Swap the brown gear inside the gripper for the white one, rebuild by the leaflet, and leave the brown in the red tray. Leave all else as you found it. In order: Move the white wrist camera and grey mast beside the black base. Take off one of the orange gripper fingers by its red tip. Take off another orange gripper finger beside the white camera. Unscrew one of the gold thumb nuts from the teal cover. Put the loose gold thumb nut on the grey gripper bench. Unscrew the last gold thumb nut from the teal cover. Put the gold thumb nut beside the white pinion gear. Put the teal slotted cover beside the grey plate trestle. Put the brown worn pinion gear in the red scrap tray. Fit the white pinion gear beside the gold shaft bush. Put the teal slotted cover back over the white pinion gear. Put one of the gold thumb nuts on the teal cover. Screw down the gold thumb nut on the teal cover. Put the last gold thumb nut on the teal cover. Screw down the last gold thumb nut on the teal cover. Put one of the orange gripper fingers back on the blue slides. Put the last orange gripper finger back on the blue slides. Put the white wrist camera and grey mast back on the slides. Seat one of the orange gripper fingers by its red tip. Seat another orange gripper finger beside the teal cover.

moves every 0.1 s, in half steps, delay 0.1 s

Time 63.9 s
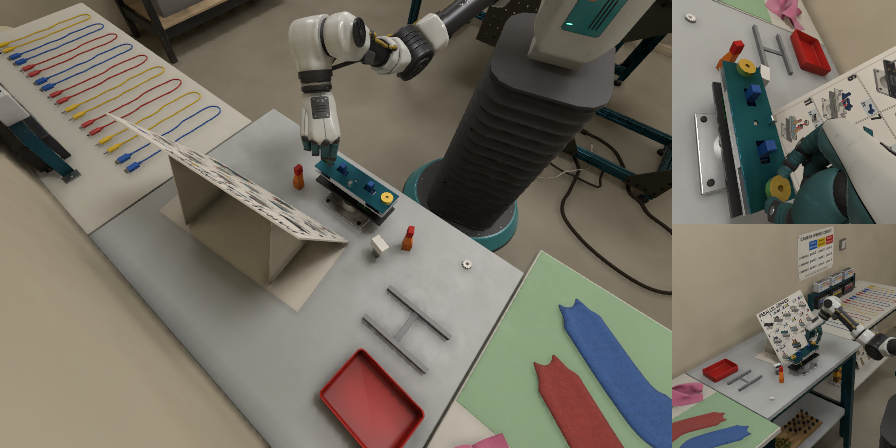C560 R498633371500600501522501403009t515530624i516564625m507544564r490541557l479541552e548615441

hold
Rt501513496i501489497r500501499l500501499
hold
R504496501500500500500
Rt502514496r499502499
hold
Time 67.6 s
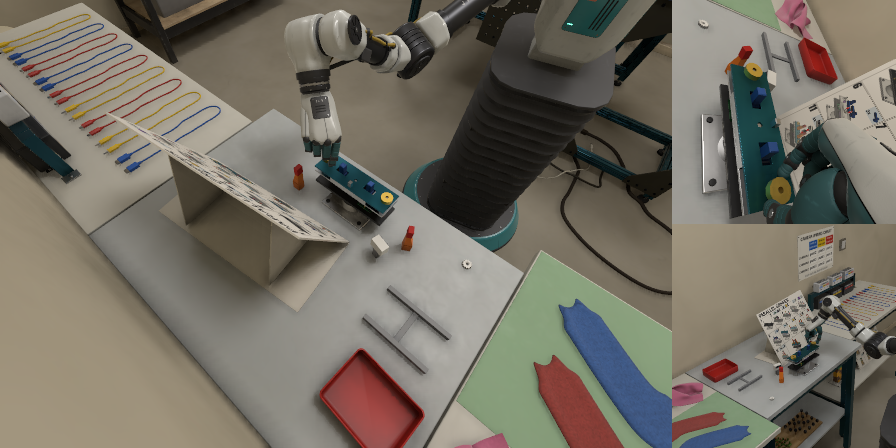C560 R498633371500600501514501401014t515526624i515567625m507544566r490540559l478541554e547614440

R504496501498620500500
R504494501500624500500t500499499m500500502r500500501l500499501
R502494500500626500500t500498500i500501500m500500504r500500502l500500502
R504496501502628502500t500497500m499500506
R504494501502628502500t500503501i500498501m499500506r500500506l501499505
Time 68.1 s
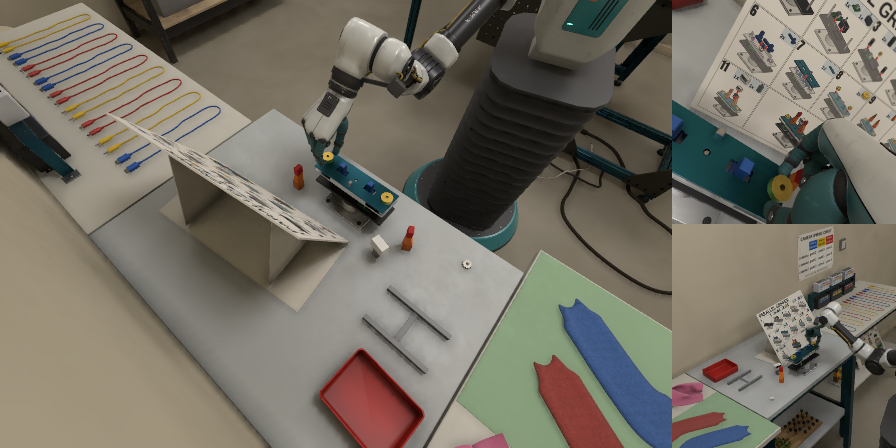C560 R498633371502600500425501434015t515525624i515569625m507543569r490540561l478540555e558628439

R503494503502628500500
R503494503502622500500
R503496503503584503500t500501499i500498499
R504494501503534503500t501504498i501493498m500500499r500501499l500500499
R503496503502466500500t501509497i501488496m500500497r500500497l501500497
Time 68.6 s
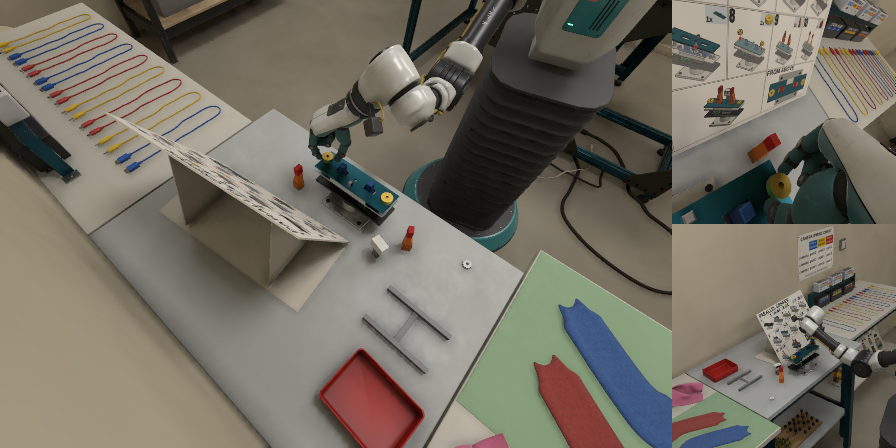C560 R498633371500600499401500517012t515529624i515569626m506543574r490540566l479539560e570623421

R503496503502416500500t501512497i502485496
R503496503502382500500m500500497r500500497
R502496502500374500500i502487497m500500497r500500497l501500497
R502496502500372500500m500500497
R502496502498372500500t499510497m500500497r500500497
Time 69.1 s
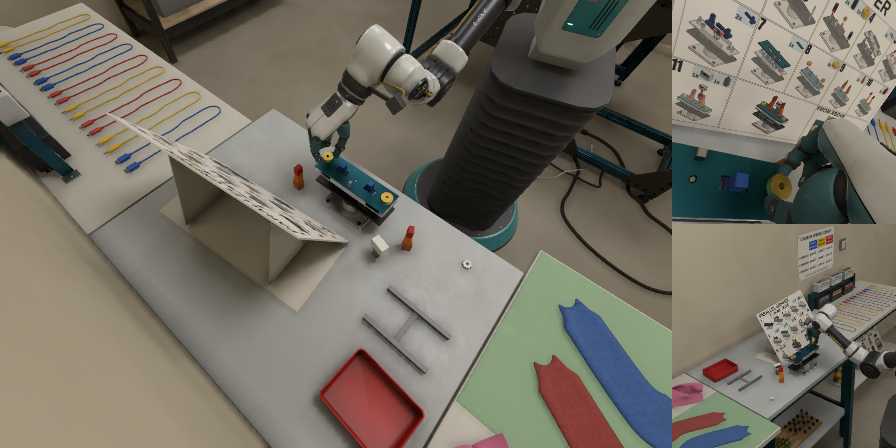C560 R498633372501600501416501445009t517531623i516566625m506544569r490540561l479539555e564628432

R504496501498372500500m500500497r500500497l500500498
R502496500498372500500
R502496500498380500500m500500497r500501498l500501498
R502496500498392500500t500512497i501488497m500500497
R502494500498412500500
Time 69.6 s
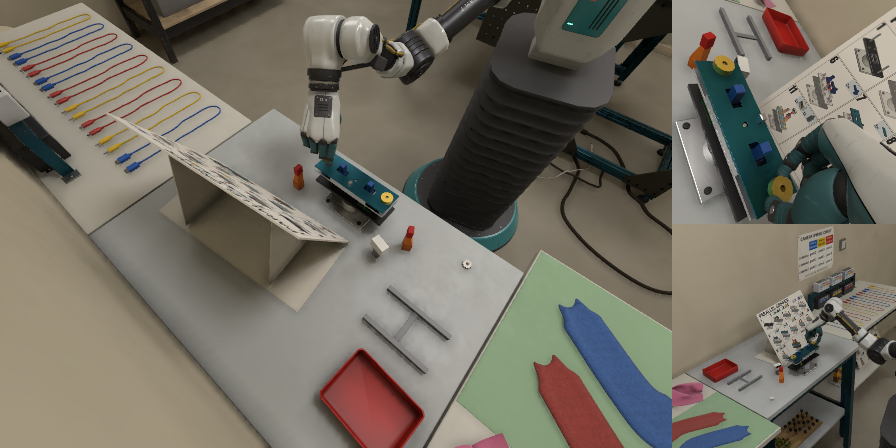C560 R498633372500600501502501400008t515531623i516564625m506544565r491540558l479540552e550620443

R502492500498448500500i501489497m500501498r499501499l500501499
R502490500
hold
Rt500514496m500501500r500501499l500501499
hold
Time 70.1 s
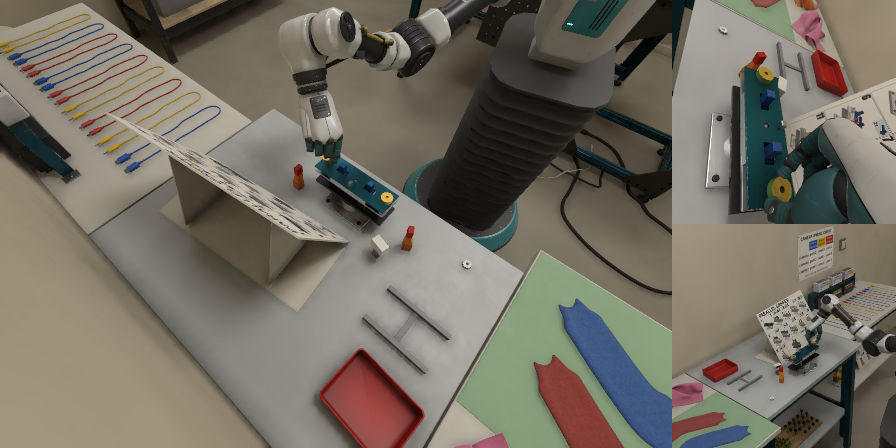C560 R498632372500600501533501406009t516530624i516564625m506545563r490541557l479541551e547611438

hold
Rr500502499
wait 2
R500482500t500515495
R499472504500504500500t500516495i502488496
R491470521500508500500t501517495i502486496
R483482539500514500500t501502500i501496499
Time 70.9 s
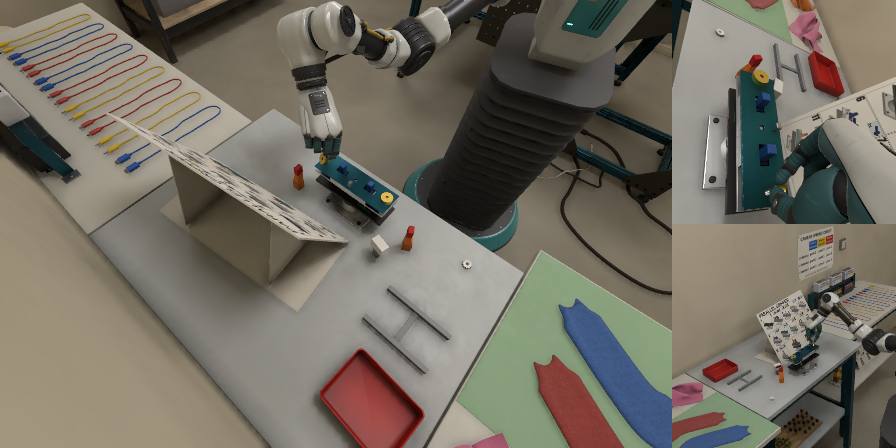C560 R498629372500600500531500405000t515542620i517555622m506545563r490543556l478542551e547610438

R476496554500520500500t501500501i500497500
R504496501500500500500t501503499i501494498
Rt501505499
Rt501506498i501493498
hold
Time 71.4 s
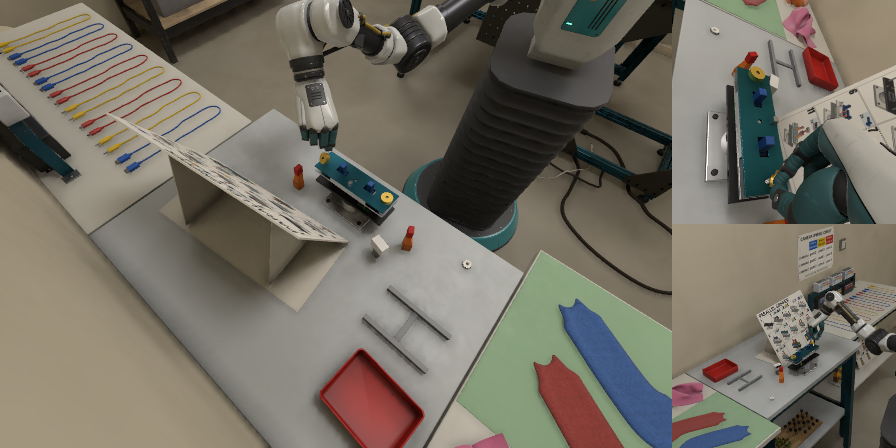C560 R496629375500600501528501404000t516542621i517553622m506545563r490543556l478542551e545610441

Rt500506498
Rt499494503i498506502m500499505r500498505l501498504
Rt499497503i499503502m500498512r500497511l501497509
Ri499502502
Rt500502501r500499506
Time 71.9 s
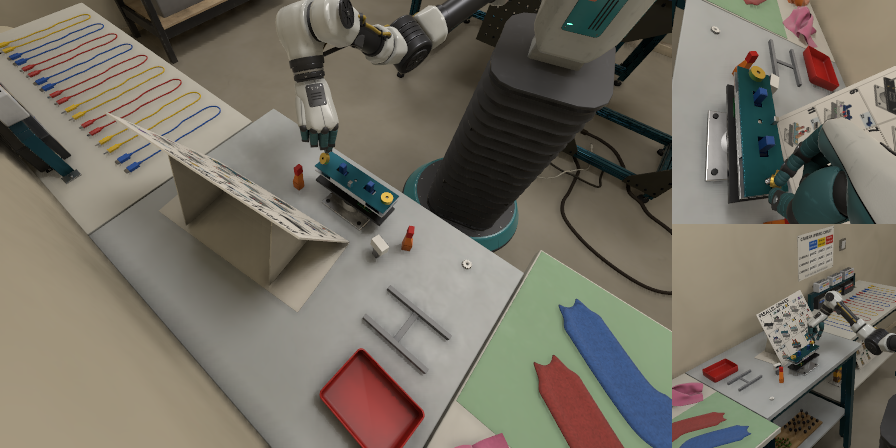C560 R496628375500600501528501404000t515538624i516556625m506543571r490541563l479539557e545610441

Rt500504500i500497501
Rt500504500i500496500
hold
Rt501508498i501493498m500500499r500500499l500500499
Rt501514495i502487495m500500497r500500497l500500498
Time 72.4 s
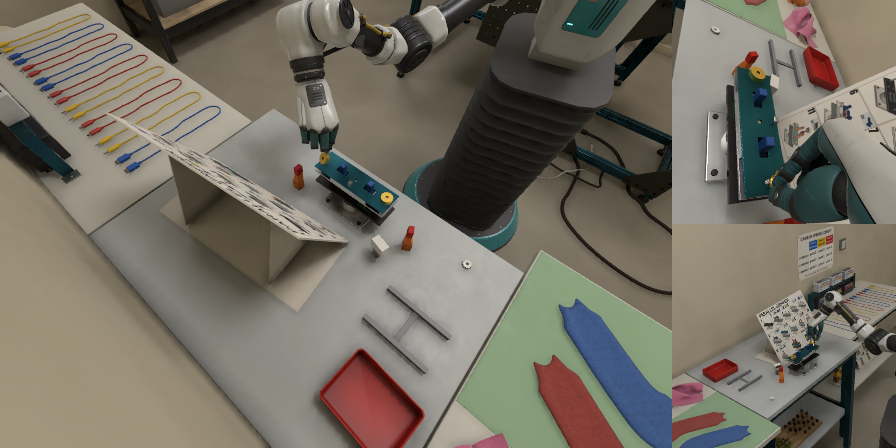C560 R496628375500600501528501404000t515541625i516553626m506543575r490540566l479539560e545610441

Rt502519492i503482492r500500498l501500498
R504490501t502514494i503486494r500500498
R504482501t501506497i500493497m500500501r500500501l500500501
R502478492500494500500t500487500i497508499m500500502r500500502
R500482484500488500500t500475501i498523500
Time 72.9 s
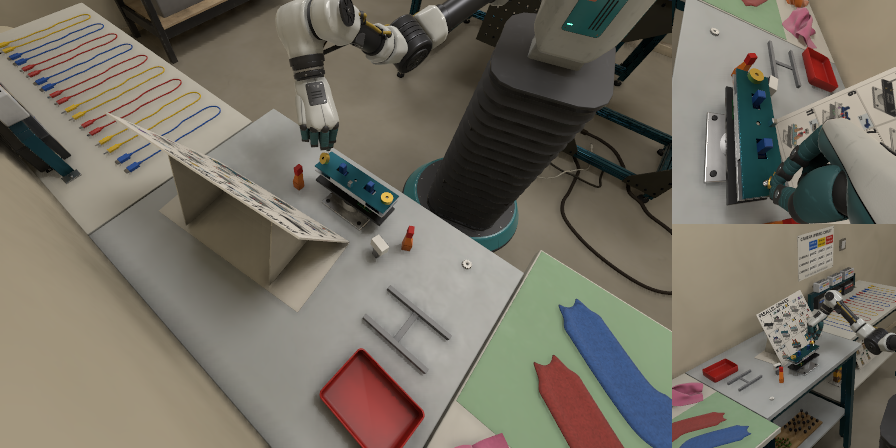C560 R496627374500600500528501404000t515542624i518552625m506543572r490540564l479539558e545610440

R500488480498486500500i498522500l500500501
R500492482498486502500t500485500m500500501
R500494490500490502500
hold
Ri500501500
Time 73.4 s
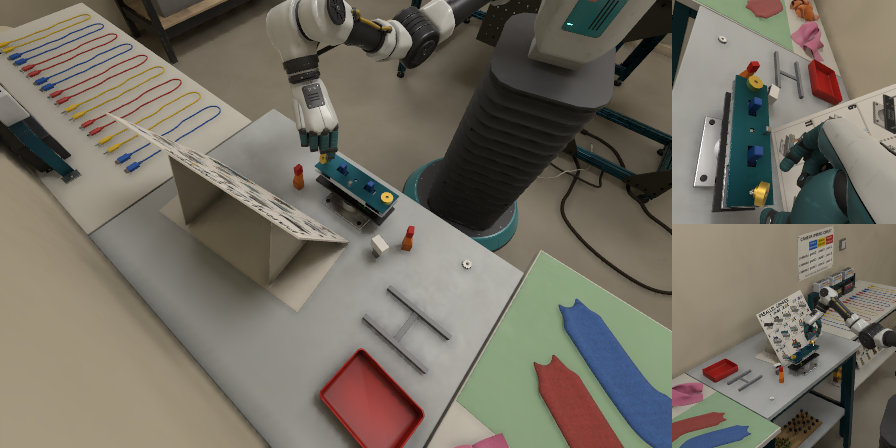C560 R495625370500600500538500408025t515519624i515575625m506543574r490540566l479539559e546602434

hold
hold
R504504501501498494500t500502500i500499500
R505512503502496490500t500507499i500494499m500500499r500500499l500501499
R505520503502496490500t500504500i500497500r499500500l500501500
R506526501t501509499i501491499m500500498r500500498l500501499
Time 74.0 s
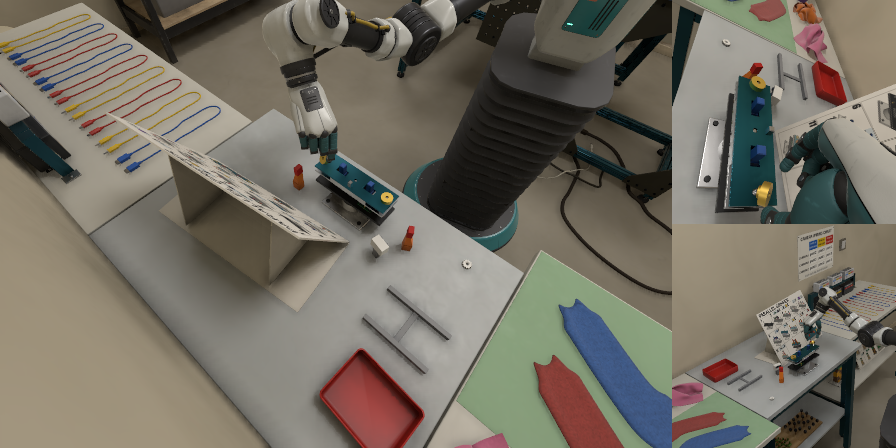C560 R496627371504600501540500408021t515522624i515572625m506543574r490540566l479539559e546600432

R506526501t500497501i500502501m500500501r500500501l500500501
R506524501
R503514503r500500501
hold
R504498501
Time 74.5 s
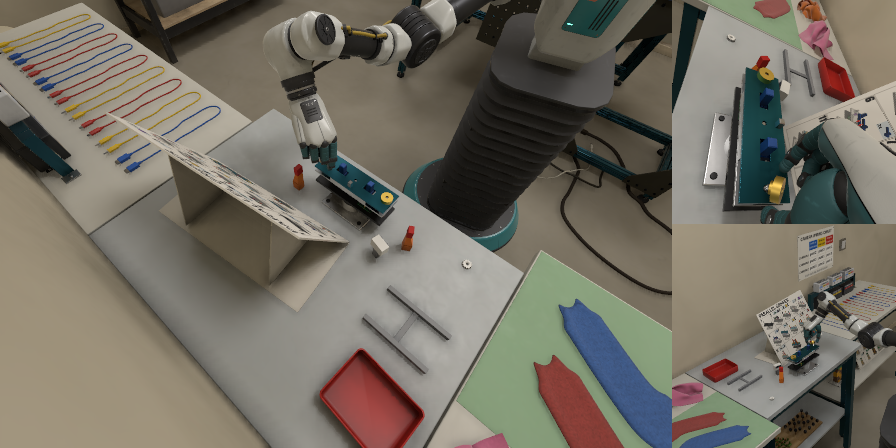C560 R496633370505600501540499408023t515521625i515573626m506543574r490540566l478539560e546601433

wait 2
R503494503t500502500i500498500
R501492504t500507500i500495500
Ri500495500
Rt500506500i500494500
Rt500505500i500494500
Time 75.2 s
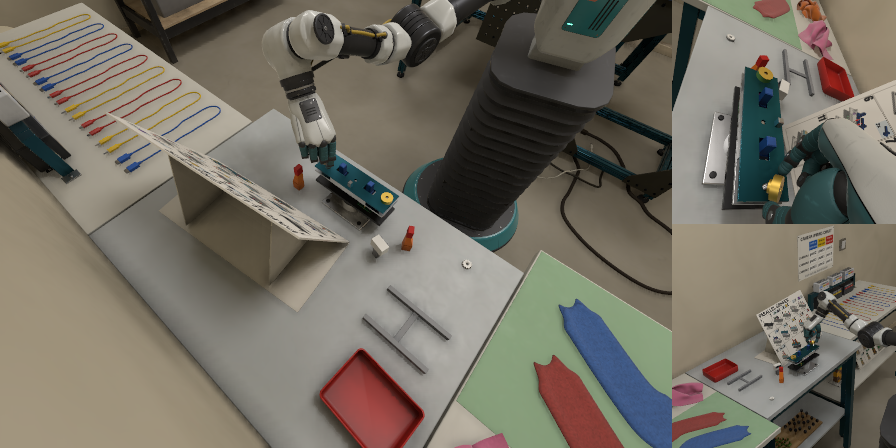C560 R495633371505600501540499408015t515526625i515569626m506543574r490540566l478539560e546600432

Rt500505500i500494500
Rt500505500i500494500
Rt500503499i500496499
R503496503t501507497i501492497m500500498r500500498l501500499
Rt501512496i502487496m500500497r500500497l501500497
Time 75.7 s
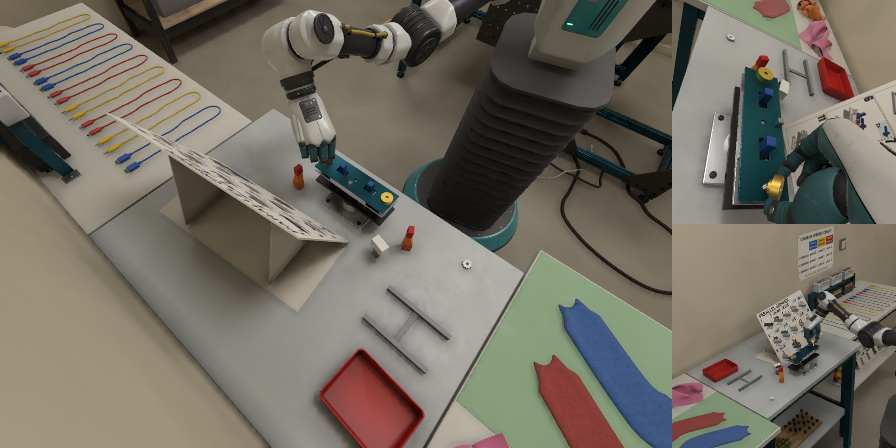C560 R495633371505600501540499408010t515529625i515565626m506543574r490540566l478539560e546600432

Rt501513496i502487496
Rm500500497r500500497
Rm500500497r500500497l501500498
Rm500500497l501500498
Rm500500497r500500497l500500498
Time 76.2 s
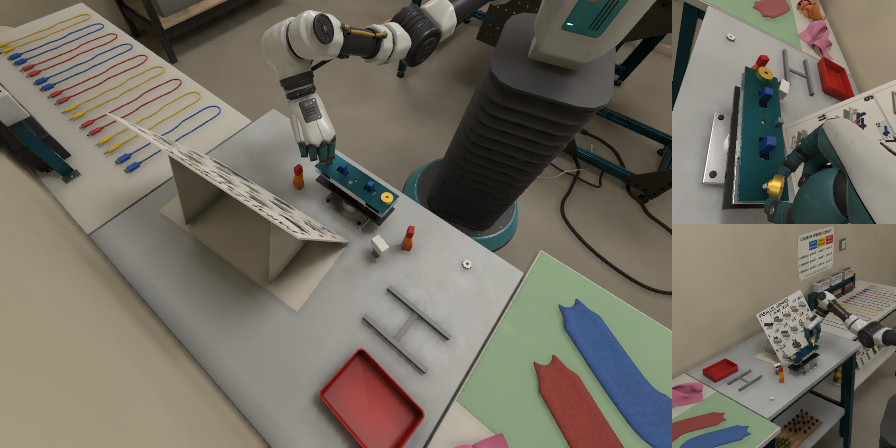C560 R495633371505600501540499408009t515530624i516564625m506543569r490540561l479539556e546600433

Rm500500497l500500498
hold
R504492501m500500497r500501497l500501498
R500488500
R500480500
R502474502m500501498r499501499l500501499
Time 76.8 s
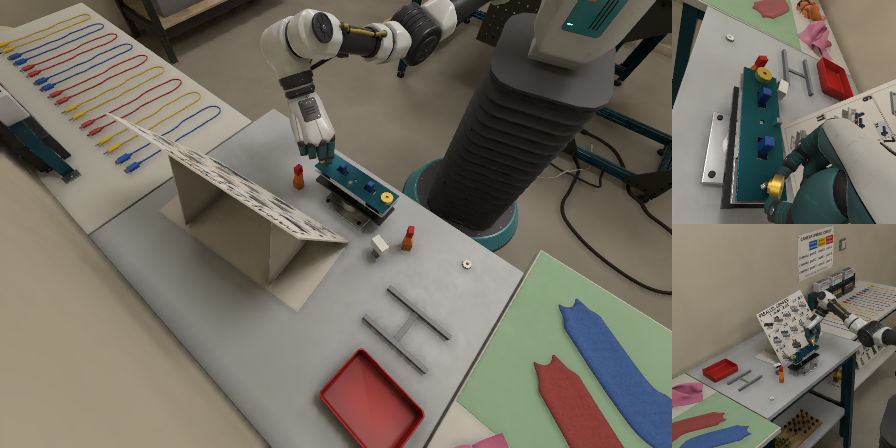C560 R495632370505600501540499408009t515530624i516564625m507544565r490541557l479540552e546599432

R500470510499500506500
R495470523497502514500
R488478538495504521500m500501499r500502499l500501499
R483490549492506529500
R480500553489508532500
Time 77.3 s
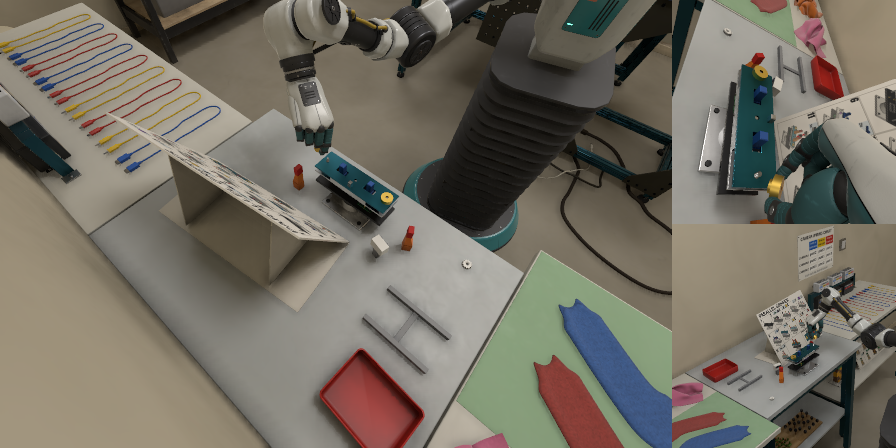C560 R491627376492600498538501407010t515530624i516564625m507545563r490543556l478542551e544606440

R481510551488508536500
R484516546488508536500
R487526540489508539500
R488532534489508539500
R489538530489508539500
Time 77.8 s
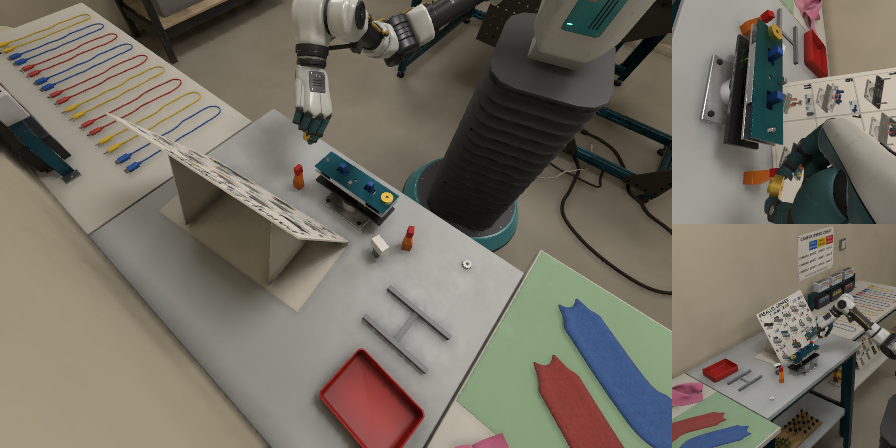C560 R486631386465593491531503405010t515530624i516564625m507545563r490543556l478542551e543618459

R490542526488508538500
R494544525488508538500
R498548520488508538500
R500554516488506538500
R504556511490506535500
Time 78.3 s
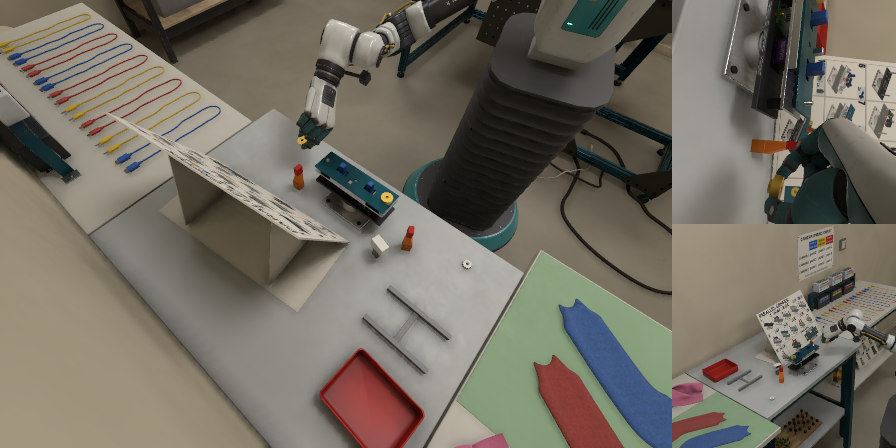C560 R483641391437576486524502403010t515530624i516564625m507545563r490543556l478542551e546626482

R505556507491506533500
R505548503492506527500
R503542503494504519500
R504526501497502512500
R502512500
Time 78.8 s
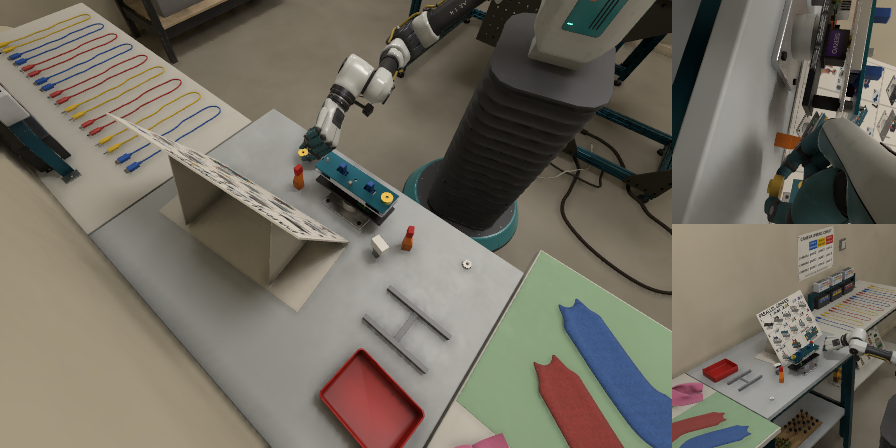C560 R482653392421560485520501402010t515530624i516564625m507545563r490543556l478542551e556637488

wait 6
R502496500
hold
hold
R504500501
R504504501
R504508501
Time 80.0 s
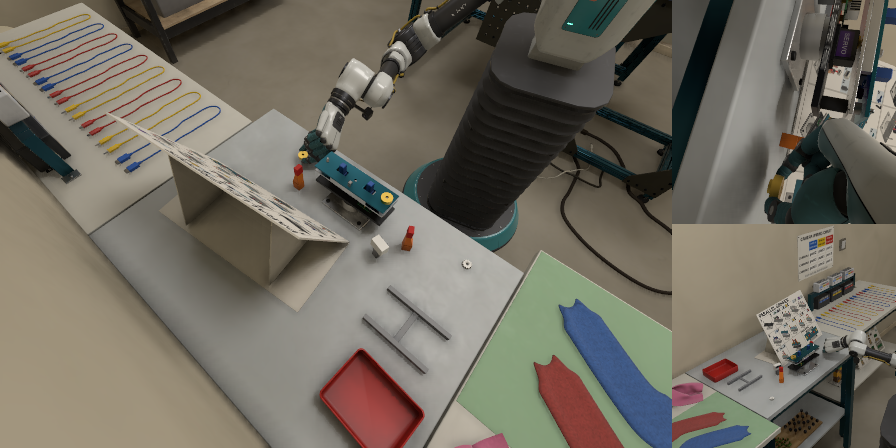C560 R482655392421559485519501402010t515530624i516564625m507545563r490543556l478542551e558638488

R502508500
R502510500
R502510502
hold
hold
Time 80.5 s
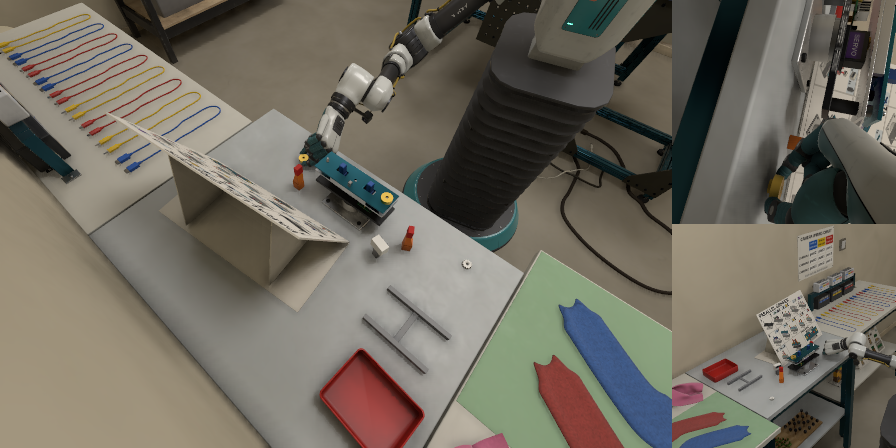C560 R482658392421559485519501402010t515530624i516564625m507545563r490543556l478542551e559639487

hold
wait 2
Rt501506498i501493498
Rt501500500i500499500
Rt500498500i500502500
R502494500t500496500i500504500
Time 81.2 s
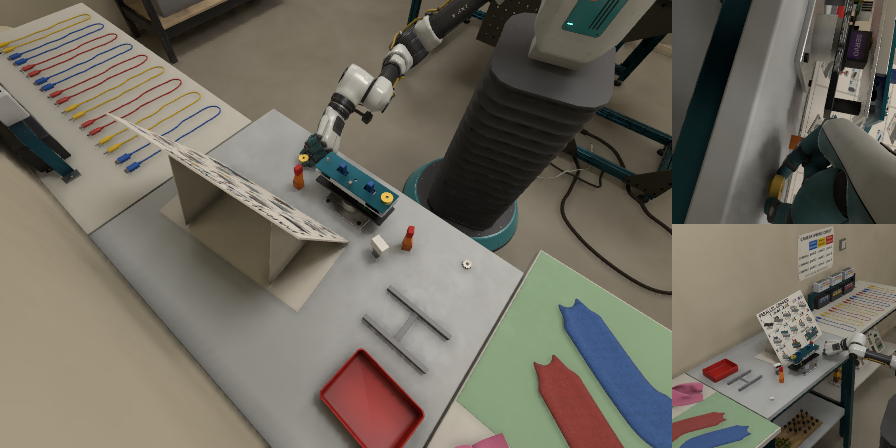C560 R482658392421559485519501402011t515529624i515564626m507545563r490543556l478542551e559639487

R504478501498502500500t500490500i500511500m500500502r500499502l500499501
R504458499497504497500t500490500i500511500m500499506r500497503l501498505
R505438495495512493500t500493500i500507500r500498506l500499503
R506428489492522488500m500500506r500499504l501498506
R511422486487530483500m500500505
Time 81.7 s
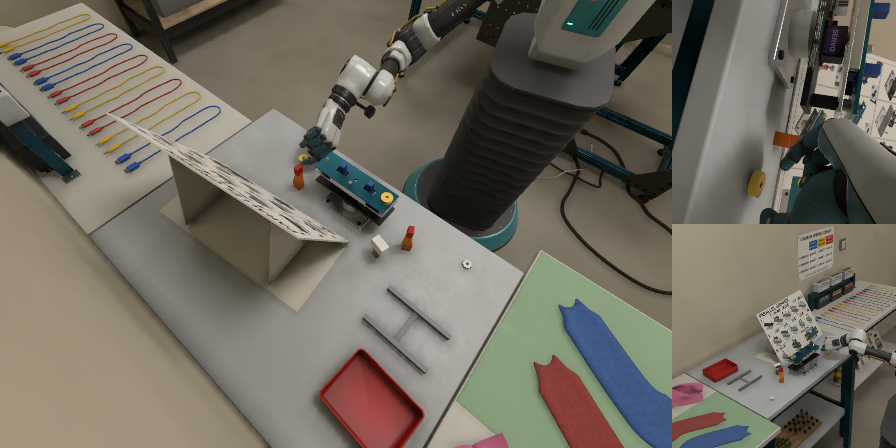C560 R483651392422561488514498401027t515518624i515576626m507544568r490540560l478540555e557638487

R516422483486532481500m500499505r500500502
R521428478486534481500r500500502l500500502
R527432471488534481500r500500502
R532446468488534481500r500500502
R532450466487534483500r500500502
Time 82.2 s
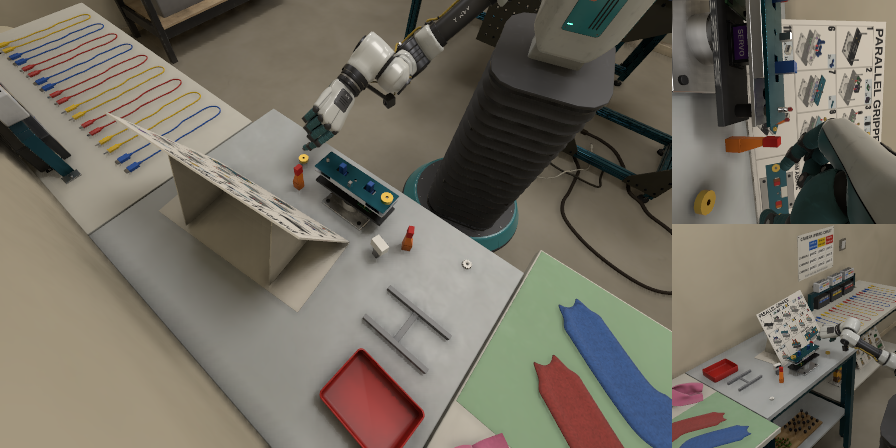C560 R487635387431572500486487402027t515518624i515576626m507543574r490541564l478539559e558639473

R534460465485534482500r500500502
R533464462486534481500
R533470462486534481500
R535472461488534481500
R537478461488534481500
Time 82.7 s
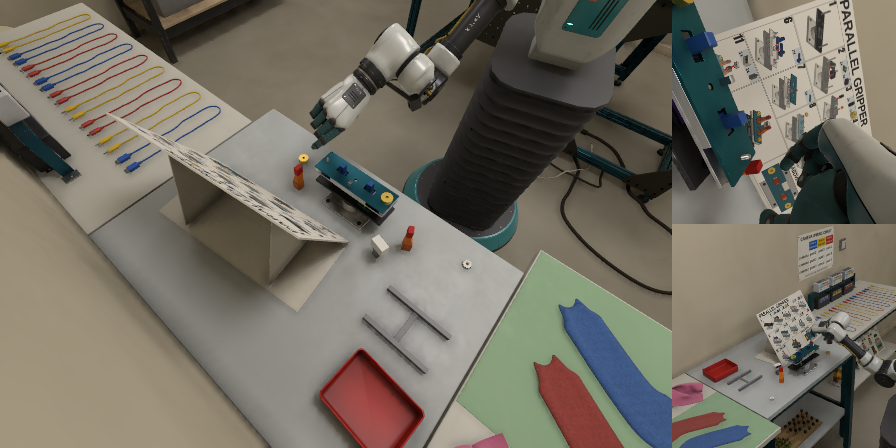C560 R495627379445583509457481412027t515518624i515576626m507543574r490540566l478539559e566640448

R539482462488534481500
R537486463486534481500
R537488461485534482500
R538490459485534482500
R540492460488534481500
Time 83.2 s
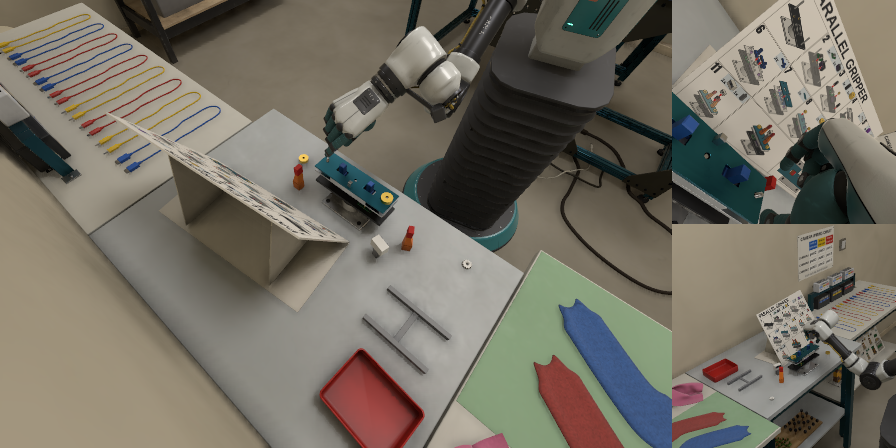C560 R504625369462592512431481430027t515518624i515576626m507543574r490540566l478539559e575635430

R540492460488534481500
R538494459488532481500
R542496458486532481500
R544498458486534481500
R549500455485534482500
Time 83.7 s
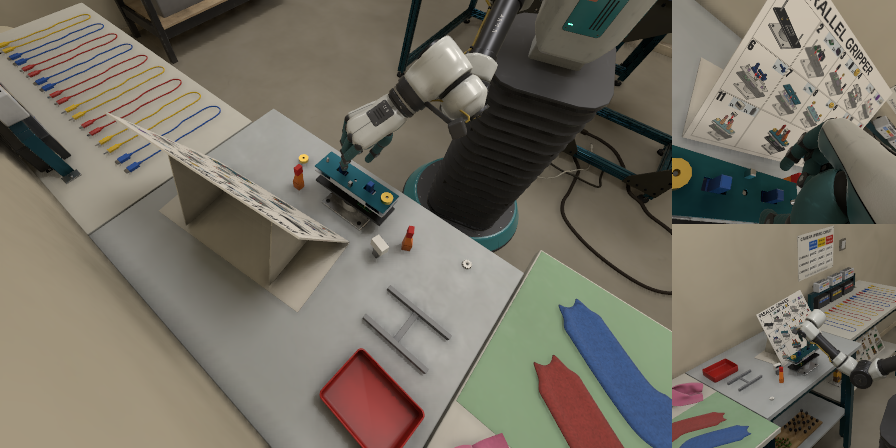C560 R514624359481598509412487454027t515518624i515576626m507543574r490540566l478539559e582628417

R549504453487534483500
R552508452487530483500
R547508455489528483500
R539506463490520488500
R530504476493516492500
